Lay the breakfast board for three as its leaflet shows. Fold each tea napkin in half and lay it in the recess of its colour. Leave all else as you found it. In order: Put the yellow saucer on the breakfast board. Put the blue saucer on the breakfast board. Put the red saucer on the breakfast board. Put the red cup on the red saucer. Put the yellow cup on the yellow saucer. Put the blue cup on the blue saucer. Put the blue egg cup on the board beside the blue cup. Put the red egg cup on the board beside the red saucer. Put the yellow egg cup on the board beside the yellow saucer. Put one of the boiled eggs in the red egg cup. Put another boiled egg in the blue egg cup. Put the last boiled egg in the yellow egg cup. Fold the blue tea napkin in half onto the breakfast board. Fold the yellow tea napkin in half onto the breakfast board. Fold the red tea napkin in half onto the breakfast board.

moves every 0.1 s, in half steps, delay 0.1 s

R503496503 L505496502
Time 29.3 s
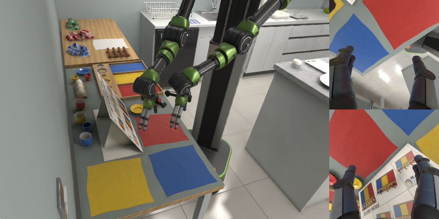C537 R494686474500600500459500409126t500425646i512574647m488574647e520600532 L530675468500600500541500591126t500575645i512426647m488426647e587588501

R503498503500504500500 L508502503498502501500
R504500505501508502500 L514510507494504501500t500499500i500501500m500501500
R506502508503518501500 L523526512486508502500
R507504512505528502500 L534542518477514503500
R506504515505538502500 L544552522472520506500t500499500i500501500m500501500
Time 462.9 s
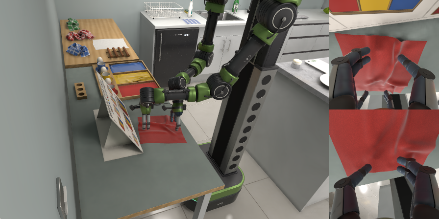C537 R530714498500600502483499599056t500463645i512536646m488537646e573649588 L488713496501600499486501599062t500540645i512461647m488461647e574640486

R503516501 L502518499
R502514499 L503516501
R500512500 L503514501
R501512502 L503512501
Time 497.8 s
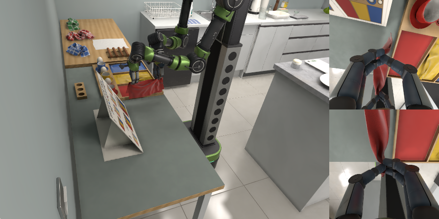C537 R503680570501600500456500590000t500495641i512506644m488507644e539648657 L466680553500600500457500590000t500500640i512494646m488497644e555644557

hold
hold
hold
hold
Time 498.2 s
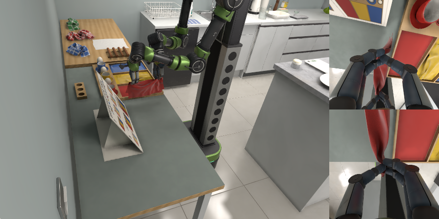C537 R503680570501600500456500590000t500495641i512506644m488507644e539648657 L466680553500600500457500590000t500499640i512494646m488497644e555644557

hold
hold
hold
hold
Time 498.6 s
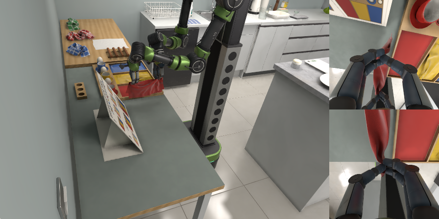C537 R503680570501600500456500590000t500495641i512506644m488507644e539648657 L466680553500600500457500590000t500499640i512494646m488497644e555644557

hold
hold
hold
hold
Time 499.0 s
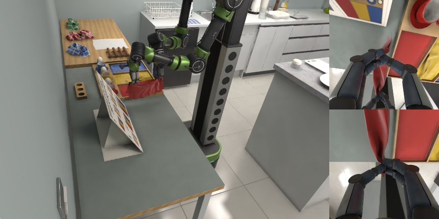C537 R503680570501600500456500590000t500495641i512506644m488507644e539648657 L466680553500600500457500590000t500499640i512494646m488497644e555644557

hold
hold
hold
hold
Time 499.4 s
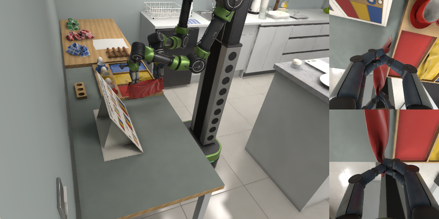C537 R503680570501600500456500590000t500495641i512506644m488507644e539648657 L466680553500600500457500590000t500499640i512494646m488497644e555644557

hold
hold
hold
hold
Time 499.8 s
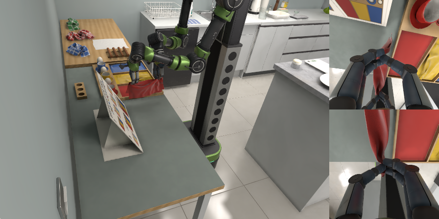C537 R503680570501600500456500590000t500495641i512506644m488507644e539648657 L466680553500600500457500590000t500499640i512494646m488497644e555644557

hold
hold
hold
R501496506 L501498506
R498494512 L498494512
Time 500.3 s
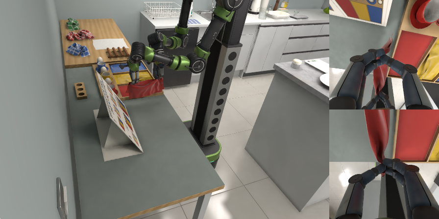C537 R503680570501600500456500590000t500495641i512506644m488507644e539648657 L466680553500600500457500590000t500499640i512494646m488497644e555644557

R495490524 L495492524
R493488534500502500500 L493488534500502500500
R489486540 L489486544
R486486543 L486484549
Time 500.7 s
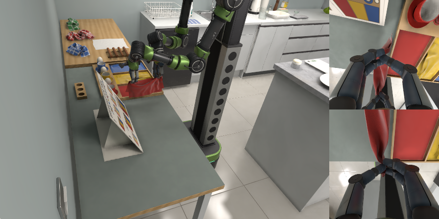C537 R503679573501600500456500590000t500495641i512506644m488507644e539649658 L465680555500600500457500590000t500499640i512494646m488497644e554644558

R484490548500502500500 L485488552500502500500
R484494553 L484492555
R482496555500504500500 L485496556500504500500
R482498555 L484498559
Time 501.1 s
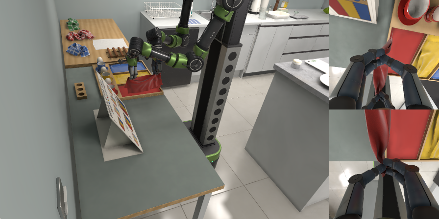C537 R499677582501600500457501590000t500495641i512506644m488507644e542649663 L462678565501600500458500591000t500499640i512494646m488497644e552643560

R481500556501504502500 L482498560501504502500
R481502556 L480498559
R482502555 L480500559
R482502554502502499500 L481502558500502500500
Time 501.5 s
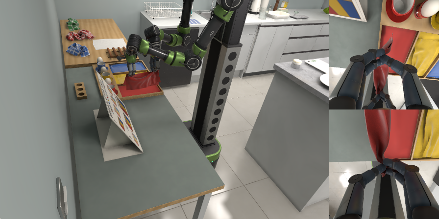C537 R496677591500600500459500591000t500495641i512506644m488507644e545649667 L459677574500600500460500592000t500499640i512494646m488497644e549642563

R483502551 L482504555
R484504548500504500500 L484504553500504500500
R485506546 L485504550
R487508545 L487506547
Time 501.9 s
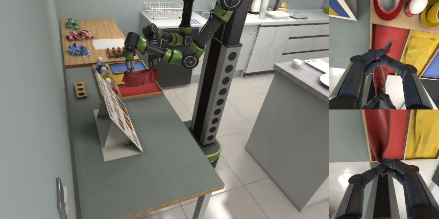C537 R493678599501600500460501592000t500495641i512506644m488507644e548649670 L455678583501600500461500592000t500499640i512494646m488497644e546641566

R486508543 L487506545501502502500
R486508539503502501500 L486506543
R487510536 L485508541
R488510533 L486508539
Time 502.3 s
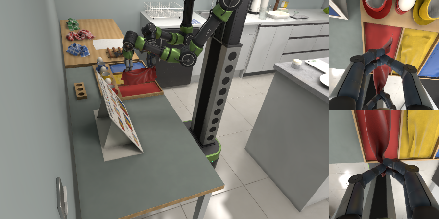C537 R490680606501600500461500592000t500495641i512506644m488507644e550649671 L453679591500600500462500593000t500499640i512494646m488497644e544639568

R491508530500502500500 L489506531
R494504522 L494504522
L498502512
hold
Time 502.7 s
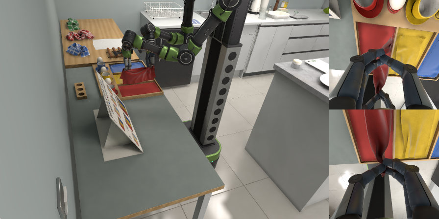C537 R488681611501600500462500592000t500495641i512506644m488507644e552649672 L451681596500600500462500593000t500499640i512494646m488497644e542639570

R503500501
hold
L502498499500502500500
hold
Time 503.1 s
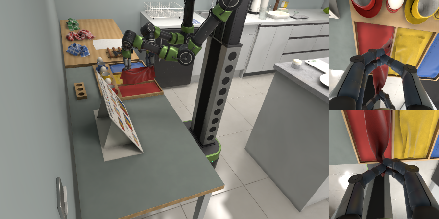C537 R488681611501600500462500592000t500495641i512506644m488507644e552649672 L450681596500600500462500593000t500499640i512494646m488497644e542639570

hold
hold
hold
hold
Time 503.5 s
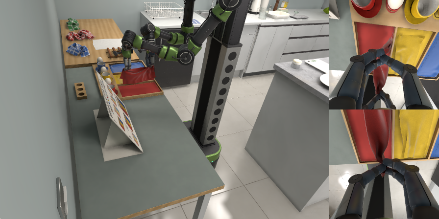C537 R488681611501600500462500592000t500495641i512506644m488507644e552649672 L450681596500600500463500593000t500499640i512494646m488497644e542638570

hold
R502498499
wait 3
R500500500 L500502500
R496504502 L497506499
R491508504500498500500 L492514497500498500500
R486514508 L489518496
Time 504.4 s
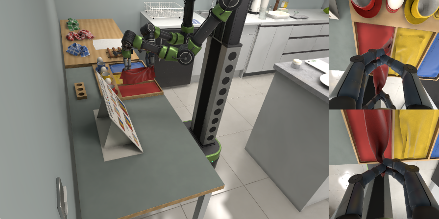C537 R488681611501600500462500592000t500495641i512506644m488507644e552649671 L450682596500600500463500593000t500499640i512494646m488497644e541638570

R482518510 L487524495
R481522512500498500500 L488526497500498500500
R487524510 L493530499
R496526511 L498530501
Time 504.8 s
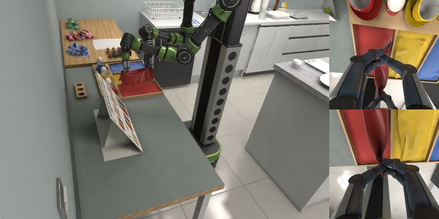C537 R485685613501600500461500592000t500495641i512506644m488507644e551649670 L448686595501600500462500592000t500499640i512494646m488497644e540637570

R503528507 L503530503501498502500
R509530507 L508530503
R512530503 L511530504
R514530503 L510530502
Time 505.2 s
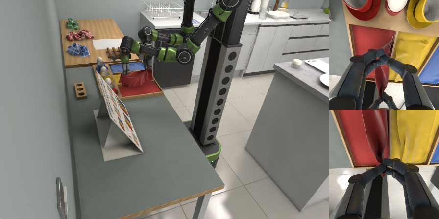C537 R485689614501600500460500592000t500495641i512506644m488507644e553649671 L448691596500600501461500592000t500499640i512494646m488497644e541638570

R514526498 L510528502
R514524496 L509524501
R511518495 L507518501
R507512497 L507514501
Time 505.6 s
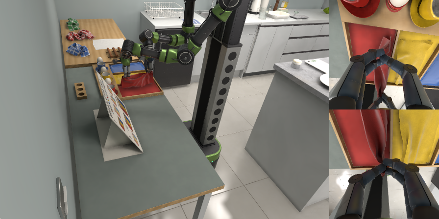C537 R487694614501600500460500592000t500495641i512506644m488507644e554649672 L449695596500600501461500592000t500499640i512494646m488497644e542638570

R506506498
hold
hold
L502498499
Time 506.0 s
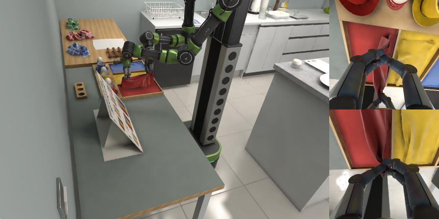C537 R487695614501600500460500592000t500495641i512506644m488507644e555649673 L449697596500600501461500592000t500499640i512494646m488497644e542639570

hold
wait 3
R503500501 L503500501
R503504501 L503502501
R506510499 L503506503
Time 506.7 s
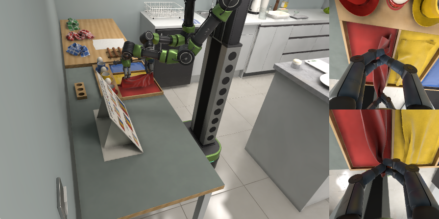C537 R487695614501600500460500592000t500495641i512506644m488507644e555649673 L449697596500600501461500592000t500499640i512494646m488497644e542639570

R508516494 L503510501
R511516484503502501500 L505514496501502502500
R513514475505504502500 L507516491503504501500
R513510468505506502500 L508516483505506502500
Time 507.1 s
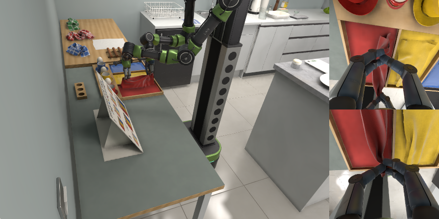C537 R488698613501600501461500592000t500495641i512506644m488507644e555649673 L450699596500600501461499592000t500499640i512494646m488497644e543639569

R516510467505506502500 L508514479507506501500
R518510466505506502500 L508514477506506504500
R518510466506506504500 L508514479506506504500
R518512466506506504500 L510516478506506504500
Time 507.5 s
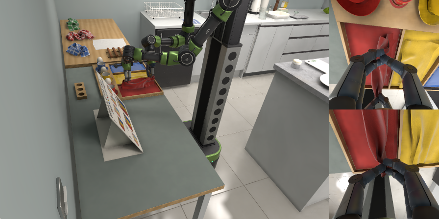C537 R491700607500600504464496593000t500495641i512506644m488507644e553649674 L451702593499600504465496593000t500499640i512494646m488497644e544640568

R516514467506506504500 L510516478507506501500
R516518467506506504500 L509518476507506501500
R514520468508504503500 L508516477507506501500m500513494
R515520470508504503500 L508518477508506503500
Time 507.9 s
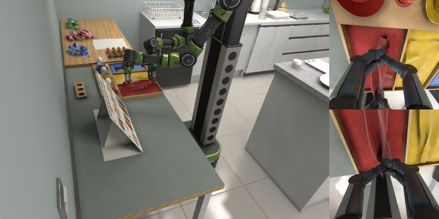C537 R493702602498600508467491594000t500495641i512506644m488507644e551649673 L452705590498600508468492594000t500499640i512494646m488497644e545640566

R514522472508504503500 L509518481508506503500
R514522472508506503500 L507518482
R513524475508506503500 L508516483505504502500
R512526477508504503500 L506516484505504502500
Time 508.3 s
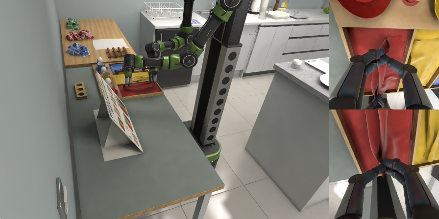C537 R495706597496599513470486594000t500495641i512506644m488507644e548649671 L453708587497599512471488595000t500499640i512494646m488497644e545640564

R512526482507504501500 L506518484505504502500
R512524482507504501500 L504518485505504502500
R513522484505504502500 L505518487505504502500
R510520487505502502500 L504512489
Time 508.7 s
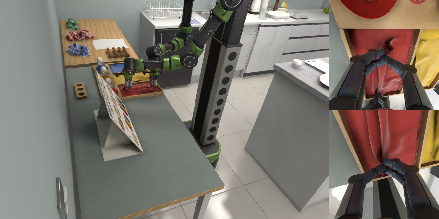C537 R496710594496598518472482594000t500495641i512506644m488507644e546649669 L453711584496599515473484595000t500499640i512494646m488497644e545640563

R507514491503502503500 L504510494503502501500t500487493
L503504497
hold
Li500517491
